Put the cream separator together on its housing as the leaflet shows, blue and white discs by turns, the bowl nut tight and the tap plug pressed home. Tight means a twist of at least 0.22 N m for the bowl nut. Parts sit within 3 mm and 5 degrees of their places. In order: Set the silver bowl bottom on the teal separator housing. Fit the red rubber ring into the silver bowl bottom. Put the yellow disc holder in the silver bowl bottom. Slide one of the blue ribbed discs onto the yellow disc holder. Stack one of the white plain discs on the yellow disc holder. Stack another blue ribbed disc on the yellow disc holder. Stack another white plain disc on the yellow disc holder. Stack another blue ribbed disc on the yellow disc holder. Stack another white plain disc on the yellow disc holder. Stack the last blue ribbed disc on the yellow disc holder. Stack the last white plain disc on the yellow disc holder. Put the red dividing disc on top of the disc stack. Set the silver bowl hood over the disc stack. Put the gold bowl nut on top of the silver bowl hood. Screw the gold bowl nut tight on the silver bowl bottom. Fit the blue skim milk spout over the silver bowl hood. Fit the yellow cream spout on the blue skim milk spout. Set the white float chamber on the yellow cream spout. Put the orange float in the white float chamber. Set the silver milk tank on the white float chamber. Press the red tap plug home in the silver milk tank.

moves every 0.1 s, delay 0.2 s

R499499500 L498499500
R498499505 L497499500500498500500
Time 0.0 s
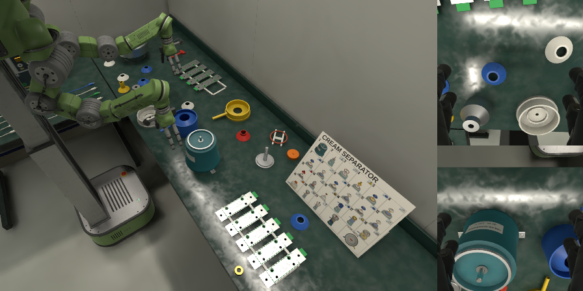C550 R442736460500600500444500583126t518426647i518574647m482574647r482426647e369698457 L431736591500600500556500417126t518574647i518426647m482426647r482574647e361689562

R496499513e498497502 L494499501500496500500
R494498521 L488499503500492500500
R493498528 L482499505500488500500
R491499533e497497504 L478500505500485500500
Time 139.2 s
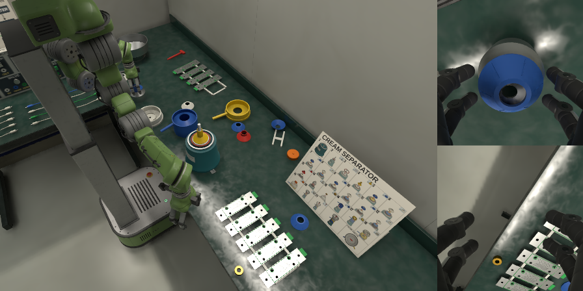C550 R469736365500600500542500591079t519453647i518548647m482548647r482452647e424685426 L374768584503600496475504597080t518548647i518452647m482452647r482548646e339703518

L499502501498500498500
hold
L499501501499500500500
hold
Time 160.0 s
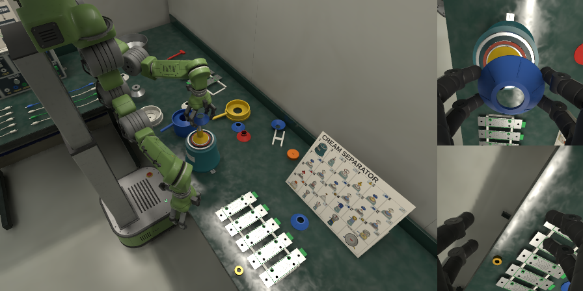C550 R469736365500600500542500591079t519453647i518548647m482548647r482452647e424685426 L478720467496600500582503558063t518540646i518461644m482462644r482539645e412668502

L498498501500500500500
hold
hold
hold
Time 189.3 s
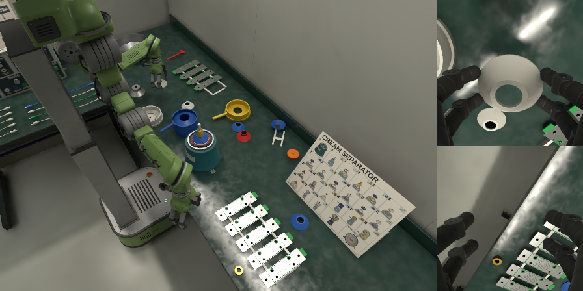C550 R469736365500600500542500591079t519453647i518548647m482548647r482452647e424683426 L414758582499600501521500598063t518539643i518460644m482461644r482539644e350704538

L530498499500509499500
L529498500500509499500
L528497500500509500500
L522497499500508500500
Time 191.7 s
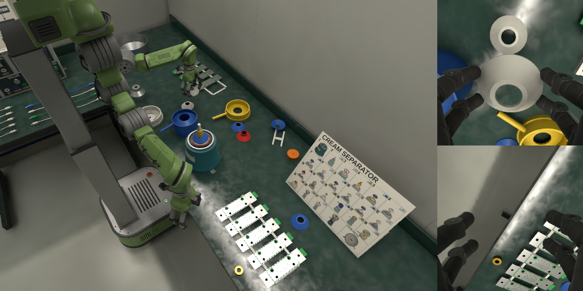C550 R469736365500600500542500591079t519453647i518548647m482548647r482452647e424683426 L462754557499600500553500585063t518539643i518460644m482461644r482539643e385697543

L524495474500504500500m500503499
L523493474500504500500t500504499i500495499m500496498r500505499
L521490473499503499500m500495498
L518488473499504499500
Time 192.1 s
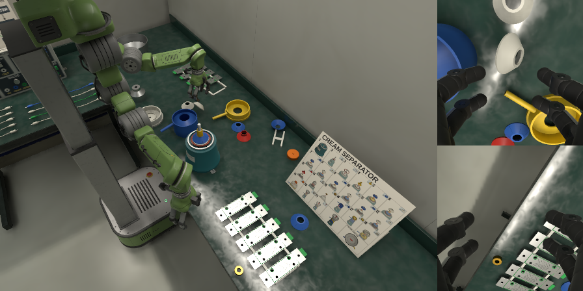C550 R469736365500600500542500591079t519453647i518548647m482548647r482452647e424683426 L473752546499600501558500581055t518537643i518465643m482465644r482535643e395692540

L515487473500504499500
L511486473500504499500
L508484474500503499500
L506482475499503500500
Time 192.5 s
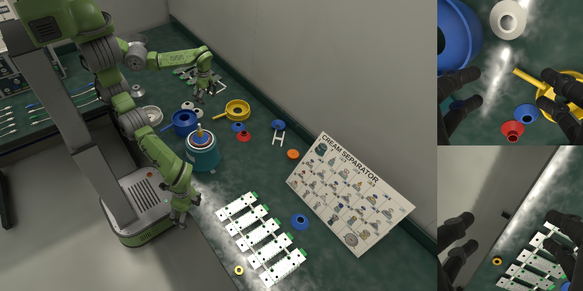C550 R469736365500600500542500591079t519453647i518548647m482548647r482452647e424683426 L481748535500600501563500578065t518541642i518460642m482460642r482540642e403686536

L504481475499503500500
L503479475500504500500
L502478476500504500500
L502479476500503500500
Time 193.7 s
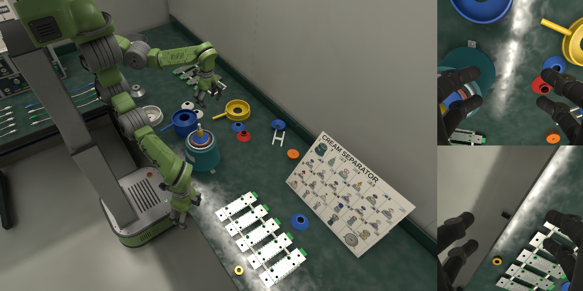C550 R469736365500600500542500591079t519453647i518548647m482548647r482452647e424683427 L486725503500600500573500568065t518541642i518460642m482460642r482540642e411674521

L494490474499503500500
L493493474499503501500
L492494473499503501500
L491497472499503501500
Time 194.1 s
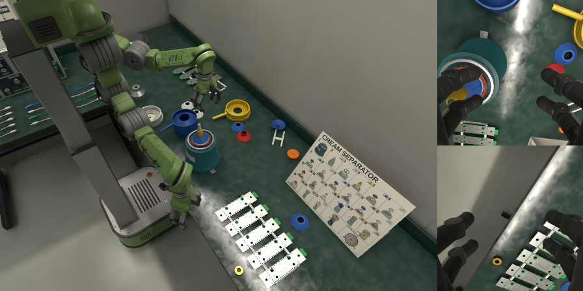C550 R469736365500600500542500591079t519453647i518548647m482548647r482452647e424683427 L485720491500600500576501565065t518541642i518460642m482460642r482540642e412670516

L490499472499503501500
L490499472499503501500
L490499472499503501500
L490498473499503501500
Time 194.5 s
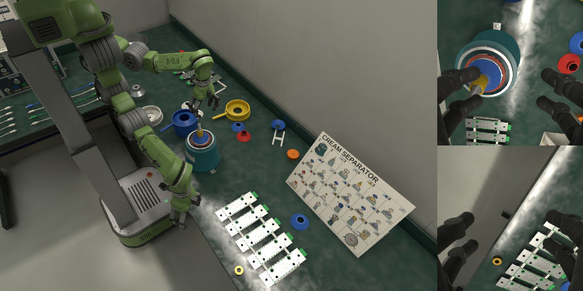C550 R469736365500600500542500591079t519453647i518548647m482548647r482452647e423683427 L482720479498600499579503561065t518541642i518460642m482460642r482540642e412668510

L490499474499503501500
L491499477499503501500
L492500482
L495499490499501500500
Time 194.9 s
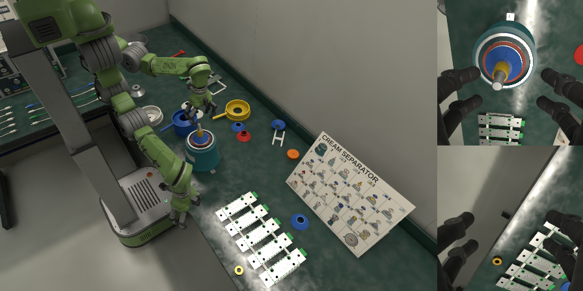C550 R469736365500600500542500591079t519453647i518548647m482548647r482452647e424683427 L478719468496600498582505558065t518541642i518460642m482460642r482540642e412666504

hold
hold
L498499501
hold
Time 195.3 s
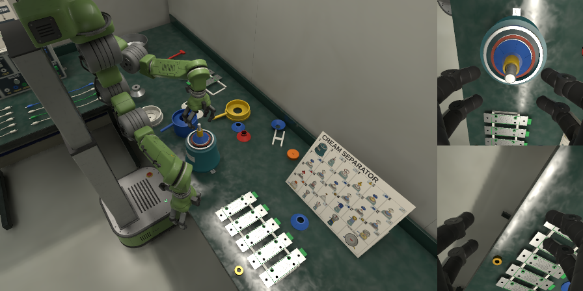C550 R469736365500600500542500591079t519453647i518548647m482548647r482452647e423683427 L477720464495600497582505556065t518541642i518460642m482460642r482540642e412665502

hold
hold
L497498500
hold
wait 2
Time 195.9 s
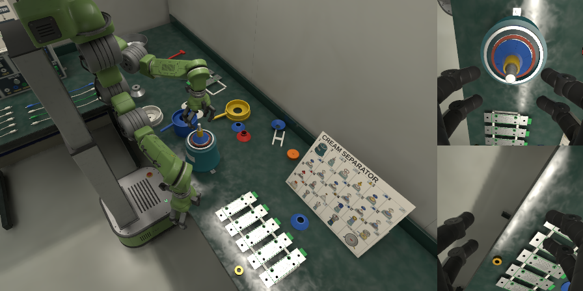C550 R469736365500600500542500591079t519453647i518548647m482548647r482452647e424683427 L477719464495600497582506557065t518541642i518460642m482460642r482540642e412665502

L498500510500502499500
L498501520500504499500
L497503531501505499500
L497503537501507499500
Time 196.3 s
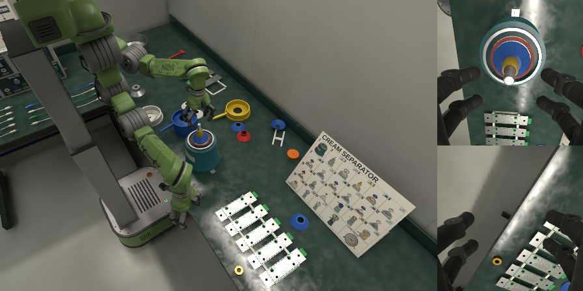C550 R469736365500600500542500591079t519453647i518548647m482548647r482452647e423683427 L477719466496600497583505555065t518541642i518460642m482460642r482540642e411666503

L497504542501508499500
L498504543501508499500
L498504542501507499500
L497504542501508499500
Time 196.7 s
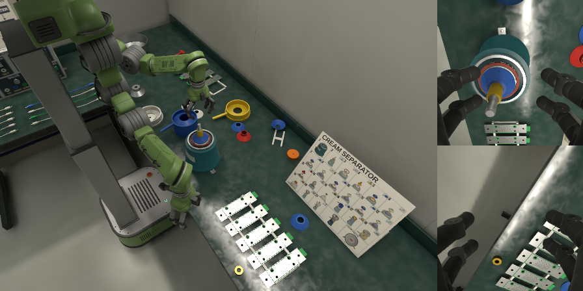C550 R469736365500600500542500591079t519453647i518548647m482548647r482452647e424683427 L476721482498600498589503546065t518541642i518460642m482460642r482540642e408672511

L496506541501508498500
L495508541501508498500
L494512540501508499500
L493515538501509500500
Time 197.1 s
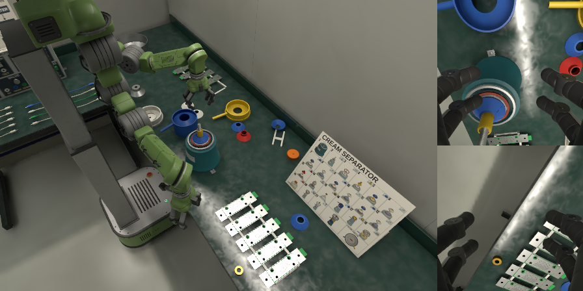C550 R469736365500600500542500591079t519453647i518548647m482548647r482452647e424683427 L476724499500600499593500536065t518541642i518460642m482460642r482540642e404677519

L493519535501510500500
L493522534501511500500
L492524534501510500500
L491524534500510500500
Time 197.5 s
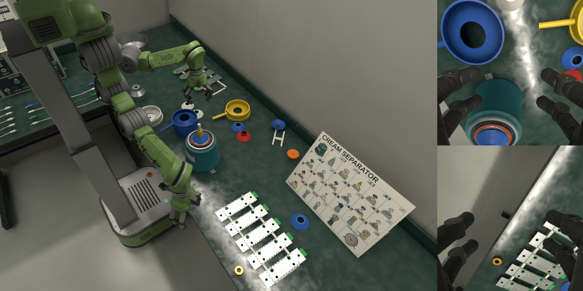C550 R469736365500600500542500591079t519453647i518548647m482548647r482452647e424683427 L473731515500600500597500523065t518541642i518460642m482460642r482540642e399682527

L491523534500510500500
L491523534500510500500
L491524534501510500500
L491524533501510499500
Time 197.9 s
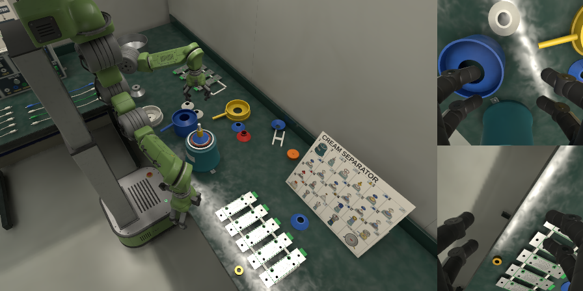C550 R469736365500600500542500591079t519453647i518548647m482548647r482452647e424683426 L470741529500600500600500508065t518541642i518460642m482460642r482540642e394687533

L492526530500510499500
L493528525500510500500
L494528518
L494528511500502499500
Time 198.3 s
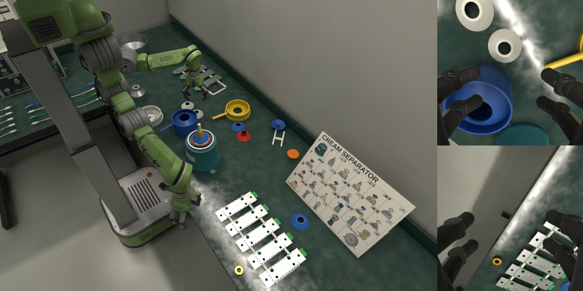C550 R469736365500600500542500591079t519453647i518548647m482548647r482452647e424683426 L467751542500600500600500494065t518541642i518460642m482460642r482540642e390691538

L496528505
L497529502
L498529500
L497528499
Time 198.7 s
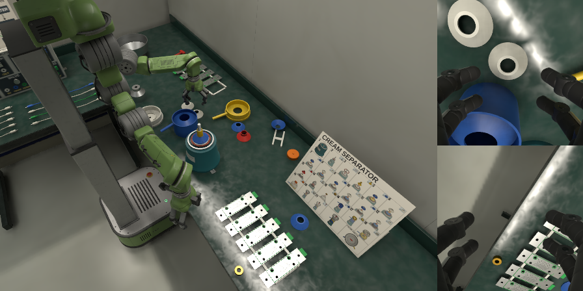C550 R469736365500600500542500591079t519453647i518548647m482548647r482452647e424683426 L466764546500600499599500490065t518541642i518460642m482460642r482540642e389694540

L497524499
L498519500
L498511500
hold
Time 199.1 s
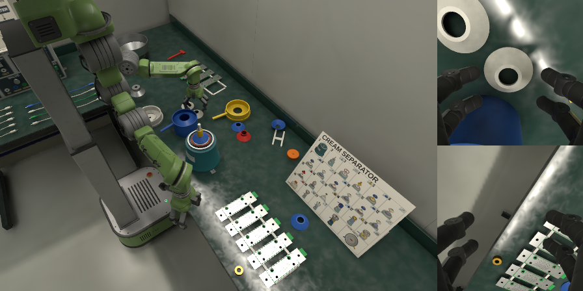C550 R469736365500600500542500591079t519453647i518548647m482548647r482452647e424683426 L465775545500600500600500490065t518541642i518460642m482460642r482540642e390695539

hold
hold
hold
L499500500
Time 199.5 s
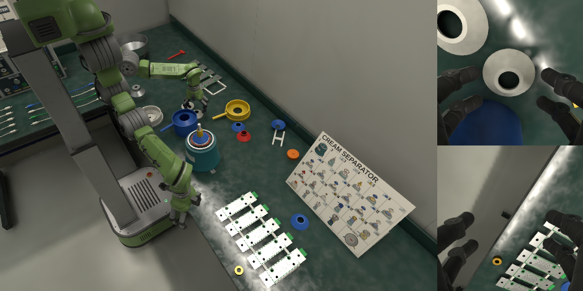C550 R469736365500600500542500591079t519453647i518548647m482548647r482452647e424683426 L465777545500600500600500490065t518541642i518460642m482460642r482540642e390696539

L499502500
L498506500501501500500
L498510500
L497512500
L498510500
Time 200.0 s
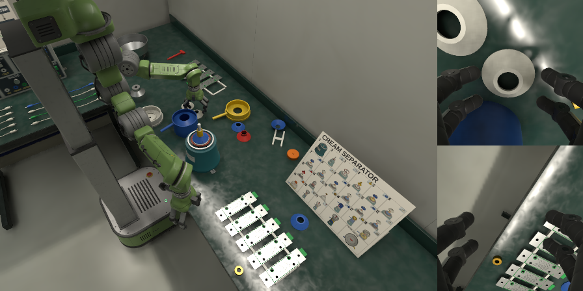C550 R469736365500600500542500591079t519453647i518548647m482548647r482452647e424683426 L465778545500600500599500490065t518541642i518460642m482460642r482540642e391696539

L498509501
L498507501
L498505501
L499504500
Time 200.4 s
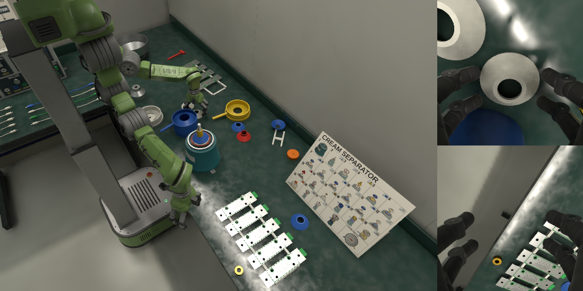C550 R469736365500600500542500591079t519453647i518548647m482548647r482452647e424683426 L465783545500600501599500489065t518541642i518460642m482460642r482540642e392696539

L499504500
L498503500
L497504500
L497505500r500501500
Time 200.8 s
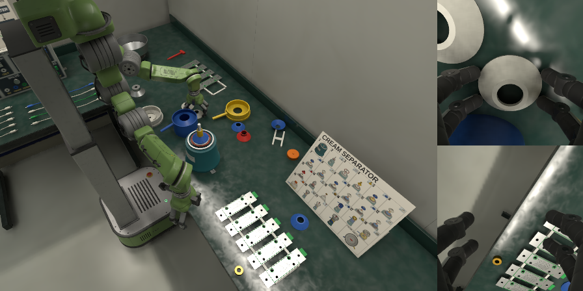C550 R469736365500600500542500591079t519453647i518548647m482548647r482452647e424683426 L465785545500600501599500489065t518541642i518460642m482459642r482540642e392696539

hold
hold
Lt500498497i500503496m500503496r500498496
Lt500496497i500502500m500503500r500498500
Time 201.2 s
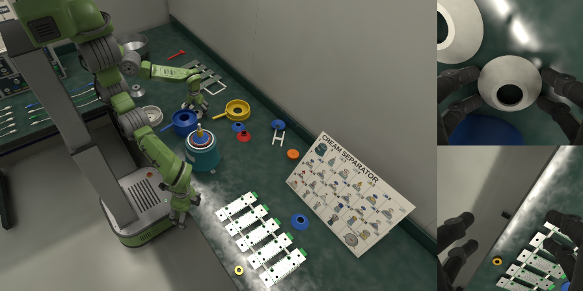C550 R469736365500600500542500591079t519453647i518548647m482548647r482452647e424683426 L465785545500600501599500489065t518541642i518460642m482459641r482540641e393695540

Lt500495499i500507499m500507499r500493499
Lt500494500i500509499m500509499r500490499
hold
Li500504499m500506499r500495499
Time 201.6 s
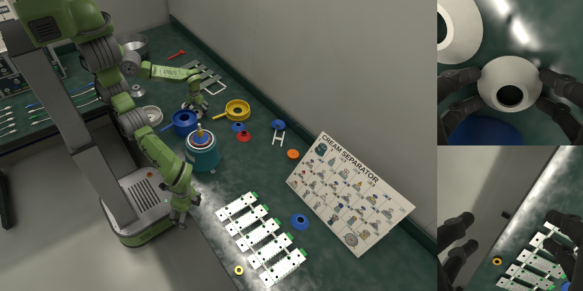C550 R469736365500600500542500591079t519453647i518548647m482548647r482452647e424683426 L465785545500600501599500489059t518537639i518461640m482462640r482538640e393696540

hold
hold
L497499500i500504500
L497496500t500498500i500503500m500505500r500496500
L498492500t500499500i500502500m500504500r500497500
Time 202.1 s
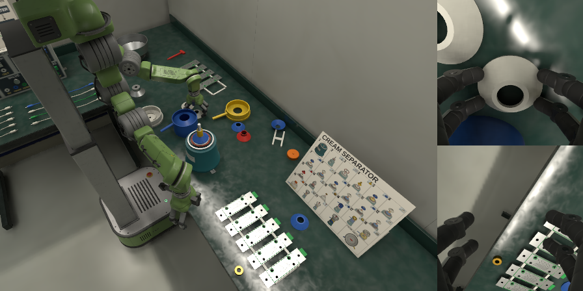C550 R469736365500600500542500591079t519453647i518548647m482548647r482452647e424683426 L465785545501600501599500489055t518536640i518465639m482463639r482536639e393696540

L499491501i500501500m500503500
L499493501r500498500
Lm500502500
L499499500i500499500
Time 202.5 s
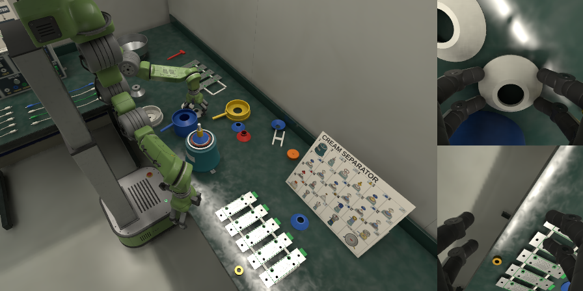C550 R469736365500600500542500591079t519453647i518548647m482548647r482452647e424683426 L464783546501600501599499489055t518536640i518465640m482464640r482536640e391696539

hold
Lt500500499i500501500r500499500
Li500502499m500502499r500499499
hold
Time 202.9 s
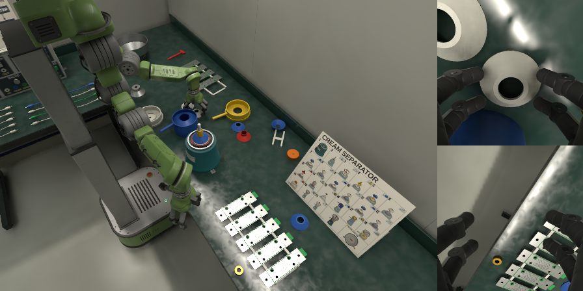C550 R469736365500600500542500591079t519453647i518548647m482548647r482452647e424683426 L464783546500600501599500489055t518535640i518464640m482465640r482535640e391696539

Lt500501498i500498497m500498497r500502497
Lt500500499i500499500m500499500r500501500
Lt500499499i500501500m500500499r500499500
Lt500501499i500499499m500499499r500501499
hold
Lm500498499
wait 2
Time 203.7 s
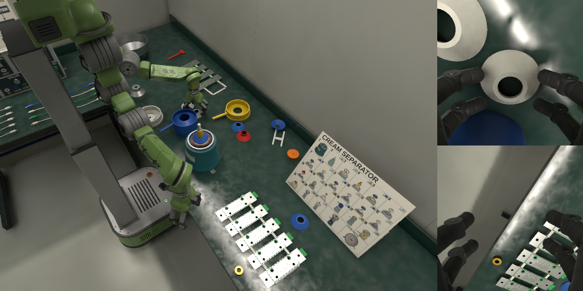C550 R469736365500600500542500591079t519453647i518548647m482548647r482452647e424683426 L464783546500600501599500489056t518536637i518464637m482464637r482536637e391696539

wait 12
Li500499501m500499501
Lt500503505i500496505m500496505r500504505
L499500501500499500500
L499500502
L500500503
L499501502
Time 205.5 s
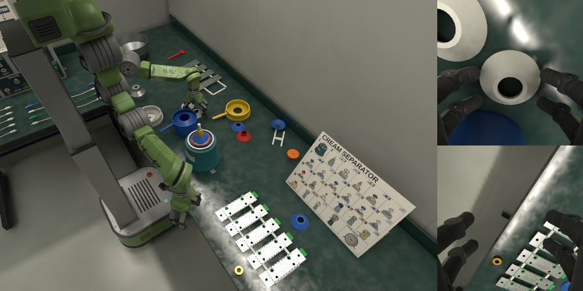C550 R469736365500600500542500591079t519453647i518548647m482548647r482452647e424683426 L464783546500600501600500490064t518540641i518460641m482459641r482540641e391696539

L499502501t500501500
L498503500
L499503500
L499503500
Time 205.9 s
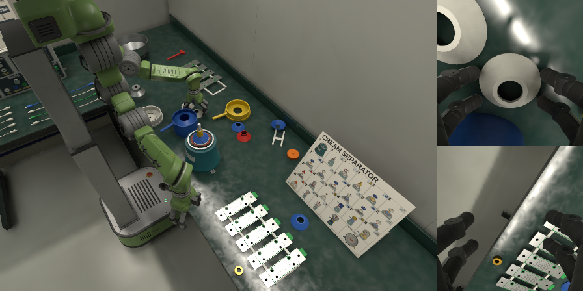C550 R469736365500600500542500591079t519453647i518548647m482548647r482452647e424683426 L465784546500600501600500490064t518540642i518460642m482459642r482540642e392696540

L499503500
L498504500
L498505500
hold
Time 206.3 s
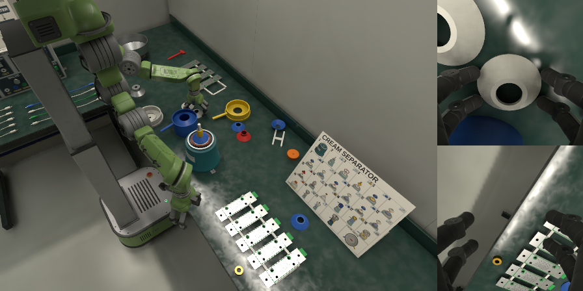C550 R469736365500600500542500591079t519453647i518548647m482548647r482452647e424683426 L465785546500600501600500490065t518540642i518460642m482459642r482540642e392696540

hold
Lm500501501r500501501
hold
Lt500498497i500503496m500504496r500498496
Lt500496497i500503500m500503500r500499500
Lt500495499i500507499m500508499r500493499
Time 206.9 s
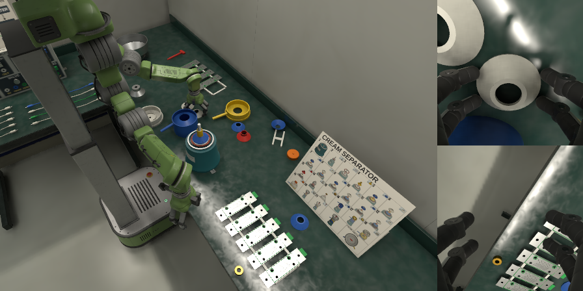C550 R469736365500600500542500591079t519453647i518548647m482548647r482452647e424683426 L465785546500600500600500490065t518540642i518459642m482459641r482539641e393695540

Lt500494499i500509499m500510499r500491499
Lt500496500i500507499m500508499r500493499
Lm500505500
Lr500496500
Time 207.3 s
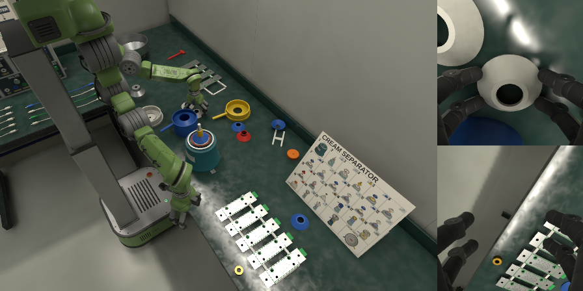C550 R469736365500600500542500591079t519453647i518548647m482548647r482452647e424683426 L465785546500600501600500490057t518536640i518464640m482464640r482535640e393695540

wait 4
Le499506500
hold
Le498508500
Re500497500 L498500500
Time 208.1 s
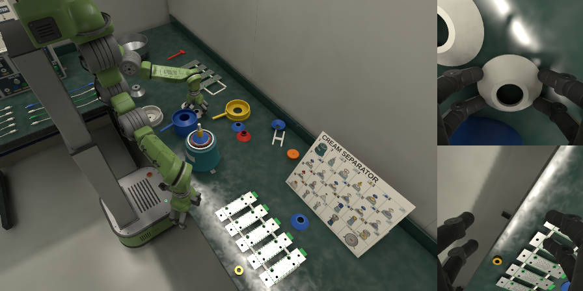C550 R469736365500600500542500591079t519453647i518548647m482548647r482452647e424683426 L465785546500600501600500490057t518536640i518464640m482464640r482535640e393696540

L497496501e497505500
L498493501
L497491500t500497499i500505499m500505499r500495499
L497487500500498500500t500496499i500506499r500494498
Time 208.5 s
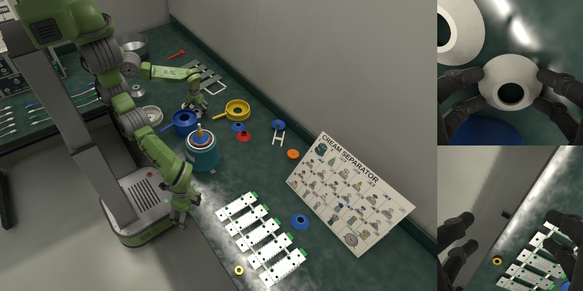C550 R469736365500600500542500591079t519453647i518548647m482548647r482452647e424683426 L464785546500600501600500490055t518535640i518465640m482464640r482536640e392698540

L493486501500496501500
L490485502499495500500e488508500
Re501498500 L486486504499494500500m500506499r500494499
L480489507500493501500e480511501
